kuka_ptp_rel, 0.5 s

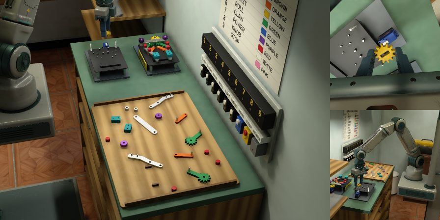R joints -49 33 -8 100 6 47 -111, 441 356 115, 0 0 -100, 50 87 0, 39. Torso joints 480. Base. Camera 127 -1375 1038, 26 76 -60, 95 -30 3

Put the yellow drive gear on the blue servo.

PTP_REL {A1 0.94, A2 3.73, A3 1.29, A4 1.19, A5 -0.01, A6 -4.98, A7 -0.97}
GRIP(28.4)
